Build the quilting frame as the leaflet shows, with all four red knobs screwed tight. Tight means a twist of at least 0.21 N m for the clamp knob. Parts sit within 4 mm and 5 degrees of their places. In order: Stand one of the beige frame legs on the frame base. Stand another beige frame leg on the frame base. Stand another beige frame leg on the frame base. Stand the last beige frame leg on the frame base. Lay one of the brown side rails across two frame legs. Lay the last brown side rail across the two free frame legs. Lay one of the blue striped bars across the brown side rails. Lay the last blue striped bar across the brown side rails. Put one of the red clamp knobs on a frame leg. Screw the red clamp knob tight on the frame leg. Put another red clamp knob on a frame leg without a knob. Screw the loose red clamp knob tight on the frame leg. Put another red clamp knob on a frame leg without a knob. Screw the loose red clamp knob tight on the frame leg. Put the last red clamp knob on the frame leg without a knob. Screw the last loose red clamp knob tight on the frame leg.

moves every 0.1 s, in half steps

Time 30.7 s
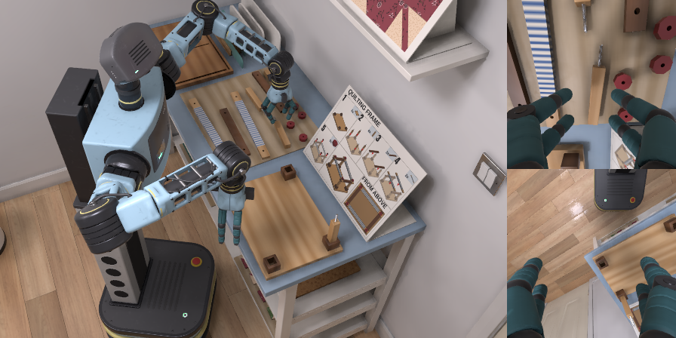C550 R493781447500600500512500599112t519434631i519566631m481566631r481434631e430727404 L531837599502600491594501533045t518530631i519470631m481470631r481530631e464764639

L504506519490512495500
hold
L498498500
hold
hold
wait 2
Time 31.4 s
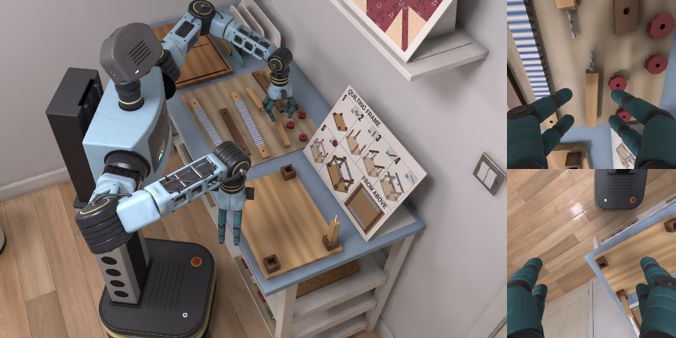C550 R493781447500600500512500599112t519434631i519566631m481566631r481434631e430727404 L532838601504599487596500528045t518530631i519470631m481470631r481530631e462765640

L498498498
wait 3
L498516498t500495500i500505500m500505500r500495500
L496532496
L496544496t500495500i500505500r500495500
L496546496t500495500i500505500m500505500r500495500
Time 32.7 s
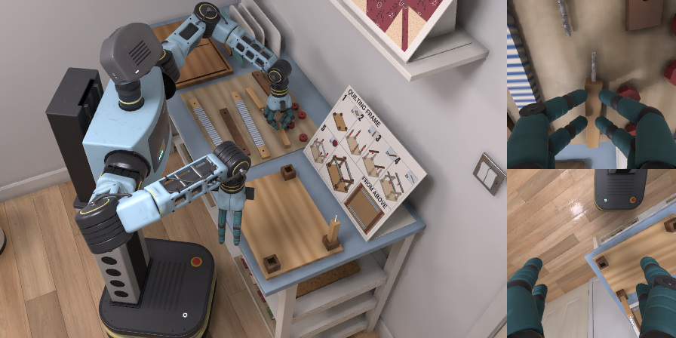C550 R493781447500600500512500599112t519434631i519566631m481566631r481434631e430727404 L531850600504599487596500528010t518515628i519488628m481489627r481511628e465766638

L496526500t500508503
Lt500502503i500491504m500496504r500504504
L498524502t500503501i500490505m500500502r500499502
Li500488507r500497501
L500520502498500500500m500504501r500496501
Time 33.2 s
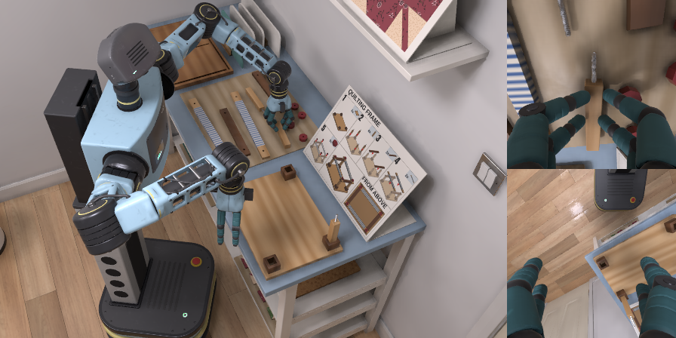C550 R493781446500600500512500599112t519434631i519566631m481566631r481434631e430727404 L531851600504599488596500528014t518521631i519491625m481485631r481516631e466766638

Lm500504500r500495500
L498520502m500505500
Lt500501500m500501500r500494499
Lr500494499
L498518502m500499500
L498514502i500489506r500494500
L498498502r500493500
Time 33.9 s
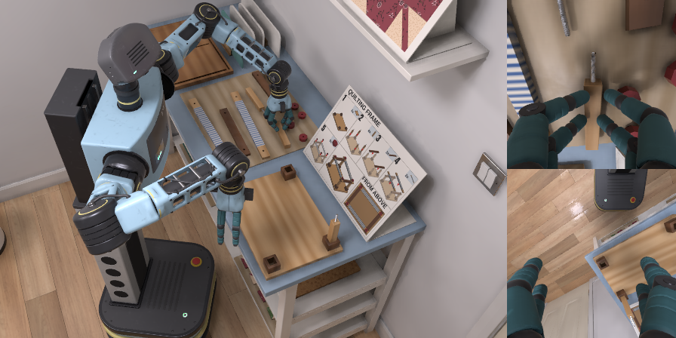C550 R493781446500600500512500599112t519434631i519566631m481566631r481434631e430727404 L531851600504599487596499529016t518522631i519490625m481486632r481514632e466766638

L496472502r500493499
L496446500r500492499
L496424500t500495499i500503500m500509497r500490496
L494428497t500482493i500526488m500528485r500474484
L494454499t500497501i500503501m500505500r500498500
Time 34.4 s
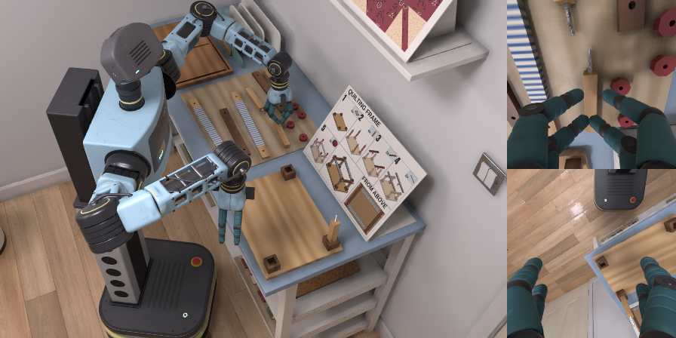C550 R493781447500600500512500599112t519434631i519566631m481566631r481434631e430727404 L531841600504599487596499528012t518516629i519488629m481492630r481503629e462766640

Lt500499502i500499503m500502502
L500496500t500503504i500494506
Lt500497501i500500502m500505500
Lt500495500i500504500
Lt500503500i500494500m500491499r500511500
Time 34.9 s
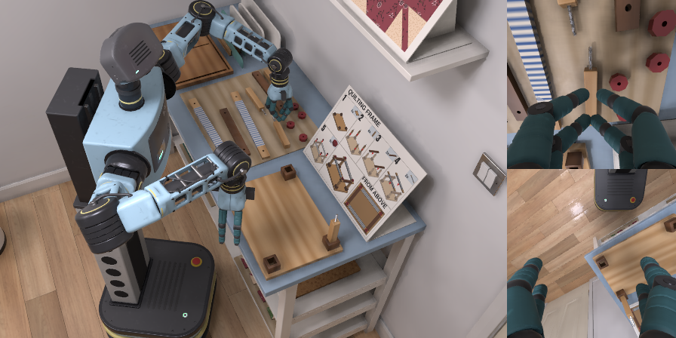C550 R493781447500600500512500599112t519434631i519566631m481566631r481434631e430727404 L531838600504599487596500528006t518512631i519490631m481493632r481506632e462765640

L496498498500498500500t500516500i500481500m500479499r500523499
L496498496t500518500i500480500m500478499r500523499
Li500485500
L498498498500498500500
Lr500503500
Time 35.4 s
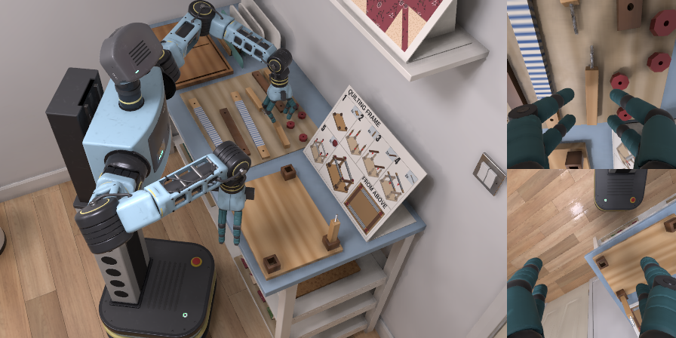C550 R493781447500600500512500599112t519434631i519566631m481566631r481434631e430727404 L531838600504599487596500529042t518530631i519471631m481471631r481529631e462765640

hold
hold
L498516500t500495500i500505500m500505500r500495500
L498532500
L496546500t500495500i500505500m500505500r500495500
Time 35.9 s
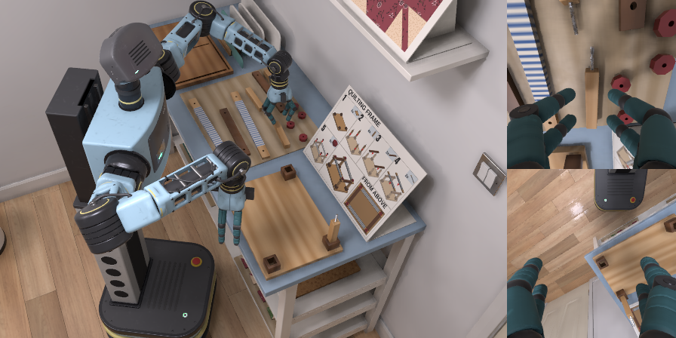C550 R493781447500600500512500599112t519434631i519566631m481566631r481434631e430727404 L531841600504599487595500530036t518526631i519474631m481474631r481527631e462766640

L496548498t500495500i500504500m500505500r500495500
L496544498t500496499i500507499m500506499r500494499
L498536500t500487496i500519494m500519494r500481494
L498532500t500496499i500506499m500506499r500494499
L498530500t500502501i500496501m500497501r500503501
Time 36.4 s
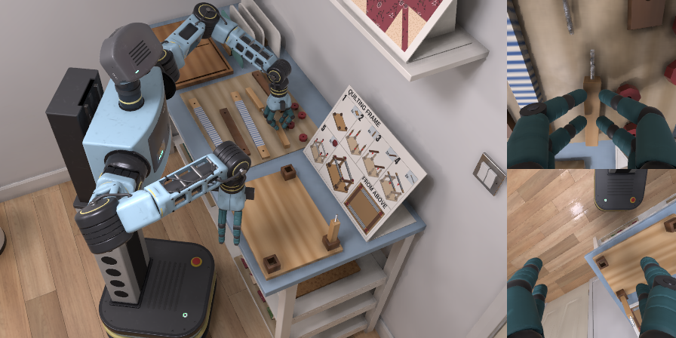C550 R493781447500600500512500599112t519434631i519566631m481566631r481434631e430727404 L531850600504599487595500530014t518516629i519487629m481486629r481514629e465767639

L496528500
L498524500t500505502i500492502
Li500497501
L498506500t500501500i500499500
hold
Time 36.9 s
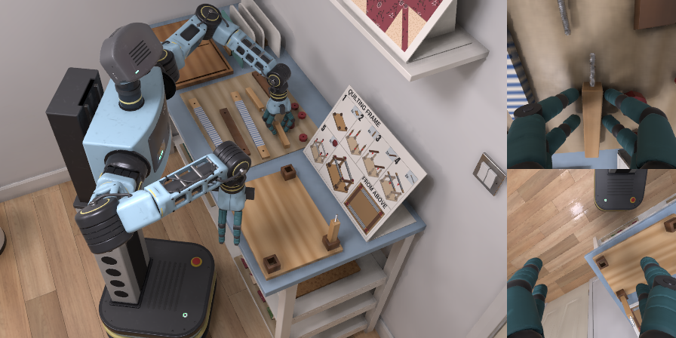C550 R493781447500600500512500599112t519434631i519566631m481566631r481434631e430727404 L531854600504599487595500530029t518523631i519478631m481478631r481522631e466768638

Lt500494499i500505499m500505500r500496500
Li500505500
Lr500495500
Lt500496500i500504500m500505500r500496500
Lt500501500i500499500m500500501r500498500
Lt500489496i500519493m500518493r500482493
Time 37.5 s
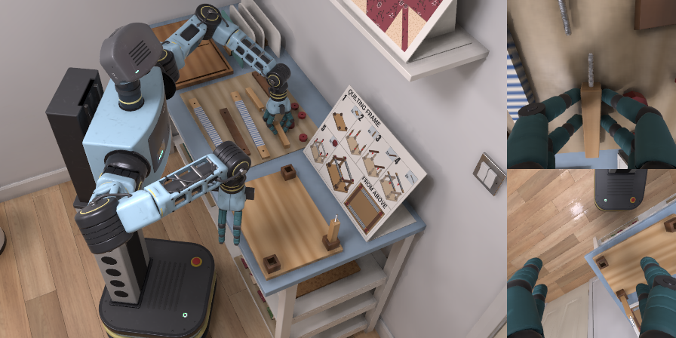C550 R493781447500600500512500599112t519434631i519566631m481566631r481434631e430727404 L531854600504599487595500530020t518518631i519481631m481482632r481518631e466768638

L498498500t500477488i500535480m500535479r500465480
Lt500469481i500545466m500545465r500456467
Li500543467m500543466
Lt501471483
hold
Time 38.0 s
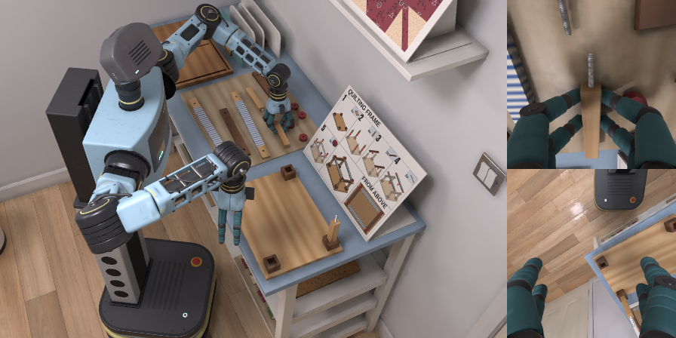C550 R493781447500600500512500599112t519434631i519566631m481566631r481434631e430727404 L531854600504599487595500530015t519515629i519484630m481485631r481516630e466768638

hold
L498494500
L498486500
L498462498
L498438498
L498422500
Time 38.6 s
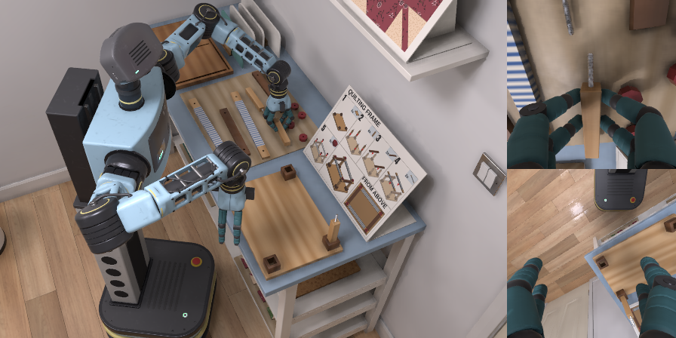C550 R493781447500600500512500599112t519434631i519566631m481566631r481434631e430727404 L531849600504599487595500530015t519515629i519484630m481485631r481516630e464767639

L498420500
L498442500
hold
hold
hold
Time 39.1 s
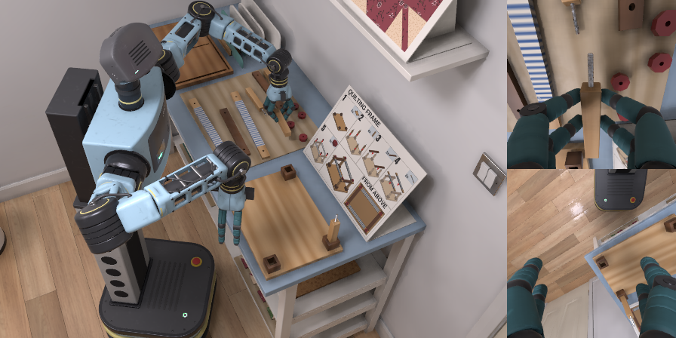C550 R493781447500600500512500599112t519434631i519566631m481566631r481434631e430727404 L531839600504599487595500530015t519515629i519484630m481485631r481516630e462766640

hold
hold
B503496500
B510486500
B518474500
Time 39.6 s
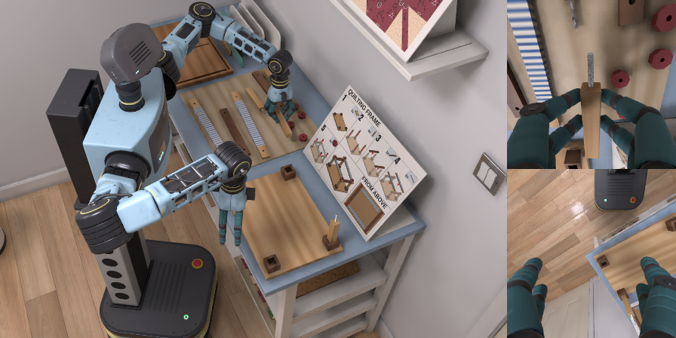C550 R495780445500600500512500599112t519434631i519566631m481566631r481434631e431727402 L532839597504599486595500530015t519515629i519484630m481485631r481516630e463766637

B523467500
B522469500
Lt499472484 B515479500
hold
hold
